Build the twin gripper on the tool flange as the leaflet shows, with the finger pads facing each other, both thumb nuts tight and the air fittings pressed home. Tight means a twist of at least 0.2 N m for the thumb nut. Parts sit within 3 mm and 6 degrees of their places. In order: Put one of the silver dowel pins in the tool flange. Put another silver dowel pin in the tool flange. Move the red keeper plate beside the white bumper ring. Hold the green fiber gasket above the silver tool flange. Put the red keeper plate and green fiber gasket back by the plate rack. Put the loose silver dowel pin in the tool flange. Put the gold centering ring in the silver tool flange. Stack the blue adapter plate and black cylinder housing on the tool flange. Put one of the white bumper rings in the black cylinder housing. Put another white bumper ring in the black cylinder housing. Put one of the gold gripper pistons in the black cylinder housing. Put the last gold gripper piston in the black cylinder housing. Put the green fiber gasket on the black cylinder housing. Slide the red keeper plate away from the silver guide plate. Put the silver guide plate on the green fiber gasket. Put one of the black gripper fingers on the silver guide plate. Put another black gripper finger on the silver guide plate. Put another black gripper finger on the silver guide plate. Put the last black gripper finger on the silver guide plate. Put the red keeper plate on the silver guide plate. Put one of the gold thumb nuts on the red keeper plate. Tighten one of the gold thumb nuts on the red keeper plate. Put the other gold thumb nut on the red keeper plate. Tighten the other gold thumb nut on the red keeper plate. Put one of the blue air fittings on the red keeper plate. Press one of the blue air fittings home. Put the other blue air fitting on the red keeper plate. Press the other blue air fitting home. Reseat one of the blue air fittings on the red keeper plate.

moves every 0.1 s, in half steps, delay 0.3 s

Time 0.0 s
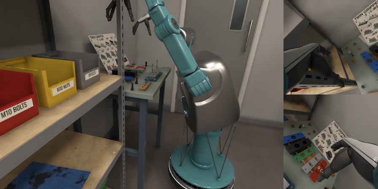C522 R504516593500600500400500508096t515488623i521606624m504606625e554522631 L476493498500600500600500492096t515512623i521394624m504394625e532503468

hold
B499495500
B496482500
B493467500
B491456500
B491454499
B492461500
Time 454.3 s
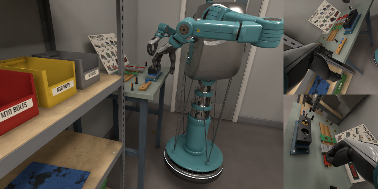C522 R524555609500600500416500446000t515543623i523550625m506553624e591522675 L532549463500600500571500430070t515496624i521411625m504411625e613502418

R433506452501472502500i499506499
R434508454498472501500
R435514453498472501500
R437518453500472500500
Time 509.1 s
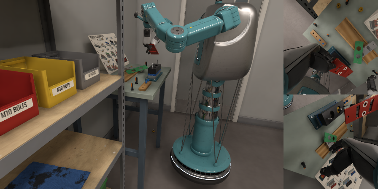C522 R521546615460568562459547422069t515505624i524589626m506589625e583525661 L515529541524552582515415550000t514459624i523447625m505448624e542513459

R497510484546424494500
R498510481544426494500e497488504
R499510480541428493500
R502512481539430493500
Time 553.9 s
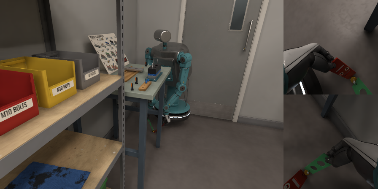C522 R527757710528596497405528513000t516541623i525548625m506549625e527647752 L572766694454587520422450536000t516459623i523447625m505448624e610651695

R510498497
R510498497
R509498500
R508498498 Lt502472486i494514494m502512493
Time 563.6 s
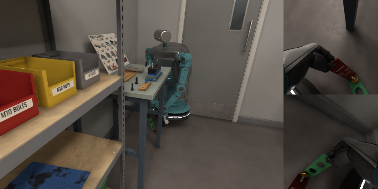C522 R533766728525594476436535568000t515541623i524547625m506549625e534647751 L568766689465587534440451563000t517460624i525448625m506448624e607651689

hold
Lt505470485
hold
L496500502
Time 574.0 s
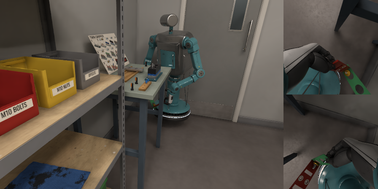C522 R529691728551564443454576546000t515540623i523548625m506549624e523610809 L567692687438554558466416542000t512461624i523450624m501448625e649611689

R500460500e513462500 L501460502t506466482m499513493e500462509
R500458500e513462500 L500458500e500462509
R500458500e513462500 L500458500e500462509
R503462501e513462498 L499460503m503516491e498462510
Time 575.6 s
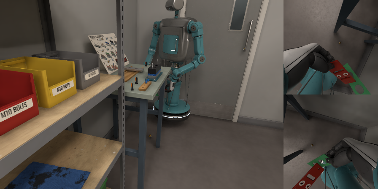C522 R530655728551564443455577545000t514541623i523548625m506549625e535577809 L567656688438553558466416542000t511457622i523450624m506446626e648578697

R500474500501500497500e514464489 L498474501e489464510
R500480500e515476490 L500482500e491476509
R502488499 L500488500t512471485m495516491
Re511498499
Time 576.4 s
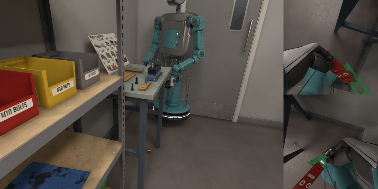C522 R530646728551564443455577546000t514541623i522548625m506550625e541566806 L567646688439554558466416542000t511457622i523451624m509446626e646566701

hold
hold
Lt515471484m496518489
hold
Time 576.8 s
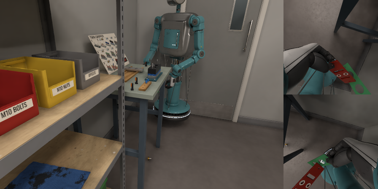C522 R530646729551564443455577546000t514541623i522548625m506550625e542565806 L567646688439553558466416541000t511457622i523450624m509446626e646566700

hold
Lt516471484m498519488
hold
hold
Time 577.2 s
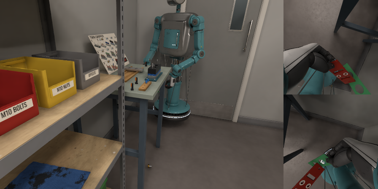C522 R530646729551564443455577546000t514541623i522548625m506550625e542565806 L567646688439553558466416541000t511457622i523450625m506446626e646566700

hold
hold
hold
Lt517471484m498519487
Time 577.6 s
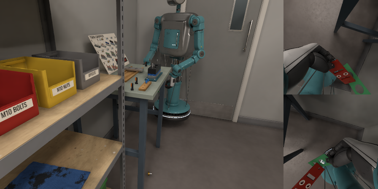C522 R530646729551564443455577546000t515541623i522548625m506550625e542565806 L567646688439553558466416542000t512457622i523450625m507446626e646566700

Rt506532482i497485493m498486492
hold
hold
hold
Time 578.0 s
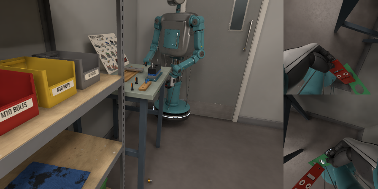C522 R530646729551564443455577546000t515541623i522549625m506550625e542565806 L567646688439553558466416542000t512457622i523449625m506446625e646566700

hold
hold
hold
hold
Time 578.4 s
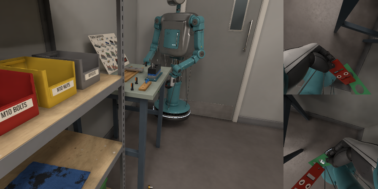C522 R530646729551564443455577546000t515541623i523549625m507549625e542565806 L567646688439553558466416542000t513457623i523449625m506446625e646566700

hold
Lt517471484i495519490
hold
hold
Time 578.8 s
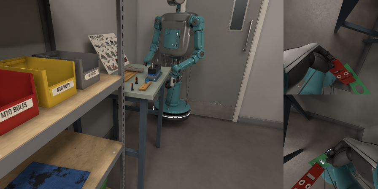C522 R530646729551564443455577546000t515541623i523549625m507549625e542565806 L567646688439553558466416542000t513457623i523449625m506446625e646566700

hold
hold
hold
hold
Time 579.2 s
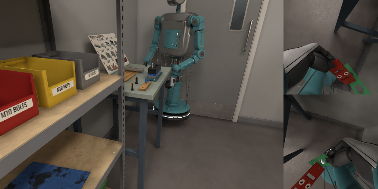C522 R530646729551564443455577546000t516541623i523549625m507549625e542565806 L567646688439553558466416542000t515457623i524449625m506447625e646566700

hold
Lt515471484i495520489m499519488
hold
hold
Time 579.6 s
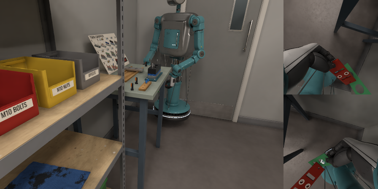C522 R530646729551564443455577546000t516541623i523549625m507549625e542565806 L567646688439553558466416542000t515457623i524449625m506447625e646566700

hold
hold
hold
hold
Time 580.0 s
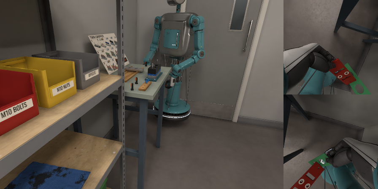C522 R530646729551564443455577546000t516541623i523549625m507549625e542565806 L567646688439553558466416542000t516458623i522449625m506447625e646566700

hold
Lt509470484i496520490m499515490
Lt498472486i496520490m500507496
L500500500499500498500t491476488i497518491m500498503
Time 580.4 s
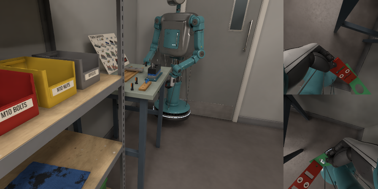C522 R530646729551564443455577546000t516541623i523549625m507549625e542565806 L567646688439553558466416541000t523458623i522449625m505451623e646566700

R497498499502500504500 L502500499497500495500t485480489i498509495
R493498503507500505500t503530483 L502498495494500492500t487491495i500502499
R493498503511500508500 L503498492490500489500m500501500e501500488
R491500504514500511500 L503498492487500486500t488493497i499503499m500501500
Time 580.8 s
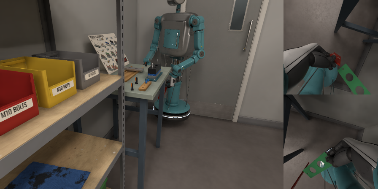C522 R530646729551565444454576547000t516542623i523549625m507548625e542565806 L567646688440555558465417542000t533437613i520462619m505462617e646566701

R491500504515500513500 L505496491487500486500i500504498
R489498505515500513500 L505496493489500486500
R492498506515500513500e489498487 L505496493489500486500
R491498504515500513500e481496489 L505496493488500484500
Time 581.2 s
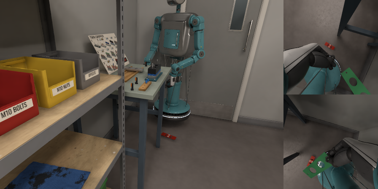C522 R528646730546573449450569553000t516542623i523549625m507548625e542566805 L568646686444564553458423548000t532436613i520460620m505462618e646566699

R489500505515500513500 L505496493488500484500m500500499
R491500504515500513500 L505498491489500486500
R493498503515500513500 L505498491487500486500e490500485
R491498504515500513500 L505498491487500486500e492498475
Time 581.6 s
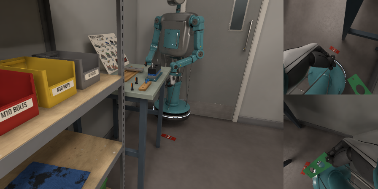C522 R526646731538582458444557560000t516542623i523549625m507548625e540566802 L570646684452574547450433555000t531436613i520460620m505462618e644566700

R490500507515500513500 L506498490488500484500
R492500506515500513500 L505496493489500486500
R493498503511500510500 L503498496490500489500
R496500502508500507500 L502500495494500492500
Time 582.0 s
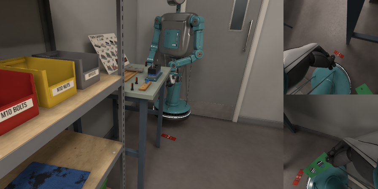C522 R523646733530590468439544565000t516542622i523549625m507548625e540566798 L571646682461583539443444560000t531436613i520460620m505462617e642566697

R498500501t502530484m497487492
hold
hold
hold
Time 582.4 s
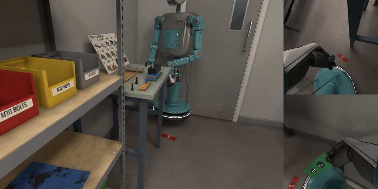C522 R522646734524594475436535568000t516542622i523549625m507548625e540566795 L572645681467588534439453563000t531436613i520460620m505462617e639566697

hold
R500502500
R500506500e495504498 L501504502
R500512500502500499500e493512499 L501512502e501512497
R500520500e496520500 L501520502e500520496
R500526500e498528501 L500528500e501528497
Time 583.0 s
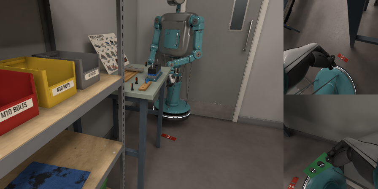C522 R522646734524594475436535569000t516542623i523549625m507549625e540566795 L572646681467588534439453563000t531436613i520460620m505462617e639566697

R500534500e498536501 L500534500e499536498
R501542502e496542502 L500540500e499540498
R500546500e497542499 L500546500e497542499
R500550500e498542496 L500550500e495542498
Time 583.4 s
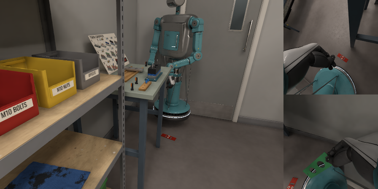C522 R522651734524594476436534569000t516542623i523549625m507549625e539570794 L572651681467588534439453563000t531436613i520460620m505462617e639570697

R500548500e499542498 L500548500e496542497
R500542500e496542502 L500542500499500498500e498542496
R500542500t501529484i496485493m497486491e496542502 L501542502e498542496
R500540500e496542502 L500540500e501542497
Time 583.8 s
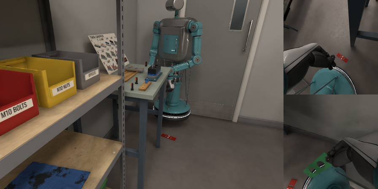C522 R522663734524594476436534569000t516542623i523549625m507549625e539581794 L572663681467588534439453563000t531436613i520460620m505462617e638581696

R500538500e496542502 L500540500e503542496
R501540502e496542502 L503542501e503542496
R501540502e496542502 L501540502e501540497
R500542500e497542499 L500542500e499540498
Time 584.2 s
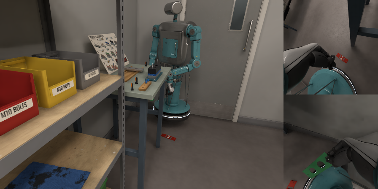C522 R522671734524594476436534569000t516542623i523549625m507549625e538588794 L572670681468588534438453564000t531436613i520460620m505462617e638588696

R500542500e497542499 L500542500e501540497
R500540500e496542500 L500538500e501540497
R500538500e494540501 L500536500e501540497
R500540500e495540498 L500542500502500499500e498540496
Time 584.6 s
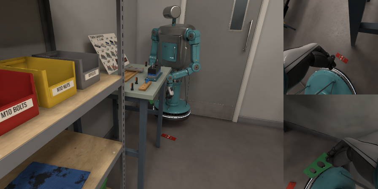C522 R522680734524594476436534569000t516543623i523549625m506549625e538597795 L573680681468588534438453563000t531436613i520460620m505462617e639597695

R500540500e497540499 L500544500e500540496
R500540500e497542499 L500540500e501540497
R501540502e496542500 L500538500e503540496
R500542500e496542500 L500540500e503540496
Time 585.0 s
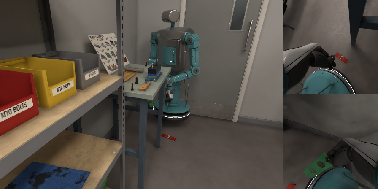C522 R522689734524594476436534569000t515543623i523549625m506549625e537606795 L573689681469588535438453563000t531436613i520460620m505462617e639606694

R500540500e496542500 L500540500e503540496
R500540500e496542500 L500542500e503540496
R500542500e496542500 L500544500e501540497
R500542500e495542498 L500542500e501540497
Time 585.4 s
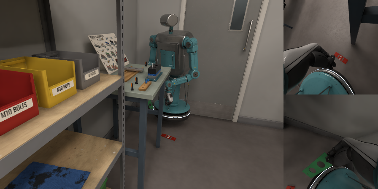C522 R522699734524594476436534569000t515543622i523549625m506549625e536618795 L573698681468588535438453563000t531436613i520460620m505462617e639617693

R500540500e496540500 L500540500e503538496
R500540500e496540500 L500540500e502538495
R500542500e495540498 L500542500e500538496
R500540500e496540500 L500538500e501538497
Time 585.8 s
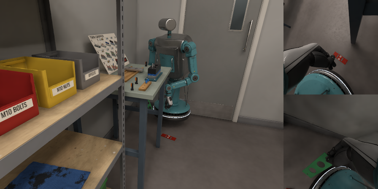C522 R522707734524594476436534569000t515543622i523549625m506549625e535625795 L573706681469588535438453563000t531436613i520460620m505462617e639623693

R500540500t502528485e497540499 L500540500e501538497
R500540500e497540499 L500542500e500538496
R500540500e495540498 L497540499e500538496
R499538498e495540498 L497538499498500501500e501538497
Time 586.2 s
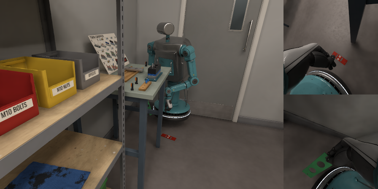C522 R522716734524594476436534569000t515543622i523549625m506549625e534633795 L573715681469588535438453563000t531436613i520460620m505462617e639632692

R499536498e496540500 L499536498e503536496
R497530499e495538503 L500530500e505536496
R498522501e495528503 L500522500e503526496
R500514500 L499514498501500502500
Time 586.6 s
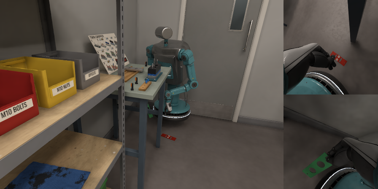C522 R522724734524594476436534569000t515543622i523549625m507549625e533642795 L572724681468588534438453563000t531436613i520460620m505462617e638640691

R499506498
Rt502527486m498484490
L500502500
hold
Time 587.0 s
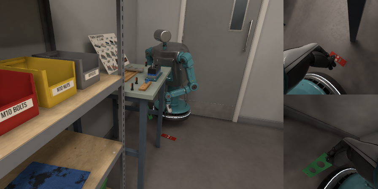C522 R522728734524594475436534569000t515543622i523549625m507549625e532648795 L572728681467588534439453563000t531436613i520460620m505462617e639645690

hold
R497502504 L500502500500508500500t492494497m500500501
R495504507 L500502500500516500500t491502501i500501499m501494503
R490508511500502500500 L502502499500524500500t489523509i502483505m501478508
R486510513 L501502497500532500500t486539512i504468506m501467508
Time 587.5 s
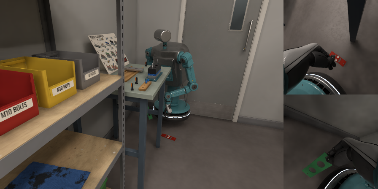C522 R522729734524594475436534569000t515543622i523549625m506549625e532648795 L572728681468588535439453564000t532436613i520460620m505462617e639645690

R486510513 L500502496500534500500t488539511m501474505
R486508513 L501500497500534500500t487534510i503473506m500481502
R487508515 L503500496500534500500t490521502i502485501m500491500
R485510516 L501502497500536500500e504500467
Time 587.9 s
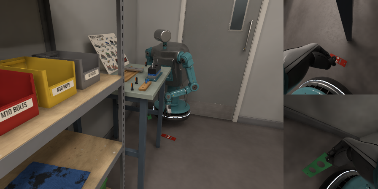C522 R519730736524594475437534569000t515543622i523549625m506549625e531647797 L573728680477588541456453576009t525461622i522440625m506434625e640645685

R486510513500502500500 L501502497500534500500
R486510513 L501502497502534499500
R486510513t501526487 L501502497502534499500
R486510513 L502502499500534500500
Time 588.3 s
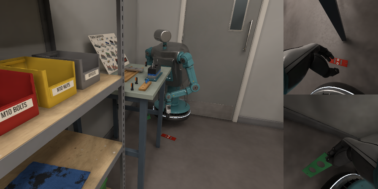C522 R516732739524594475437534570000t515543622i523549625m506549625e529647798 L573729680487588545474453584040t516480624i524426626m506425625e640645681

R486508513 L502500499500534500500
R487510515 L502502499500534500500
R487510515497502499500 L501502497500534500500
R485508514 L501502497502534499500
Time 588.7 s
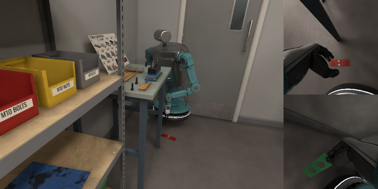C522 R513734742524594475437534570000t515543622i523549625m506549625e528647799 L574729680499588547497453588042t516482624i524425626m506425625e641644675

R485508514e486498507 L502502499502534499500e496494469
R486508513 L500502500500534500500
R486510513 L502502499500534500500
R485510516 L502500499502534499500
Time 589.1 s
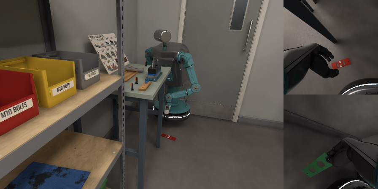C522 R510736745524593474438535570000t515543622i523549625m506549625e527646801 L575729679512588546519452586042t516482624i524425626m506425625e640643670

R485508514500502500500 L502500499502534499500
R486508513 L500502500500534500500
R486510513 L501502502500534500500
R486510513 L500502500501534502500
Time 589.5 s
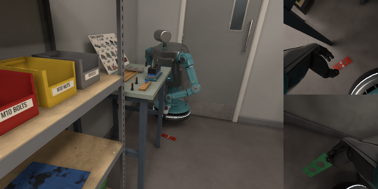C522 R507738748524594474438535570000t515543622i523549625m506549625e524646803 L576729679524588542541452578042t516482624i524425626m506425625e639642665

R486508513 L502502499503534501500
R485508516m498483489 L502502499502534499500
R485510516502502499500 L503500501500534500500
R486510513 L503500501500534500500e489494477
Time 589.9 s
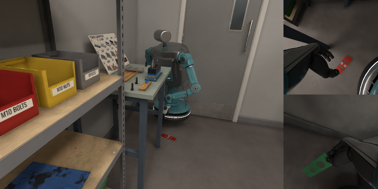C522 R504740751524593473439536571000t515543622i523549625m506549625e523645803 L576730679533588534560452564042t516482624i524425626m506425625e638641661

R486508511 L503502501500534500500
R486508513 L502502499500534500500
R486508513 L503500501500534500500
R485510516 L503500501502534499500
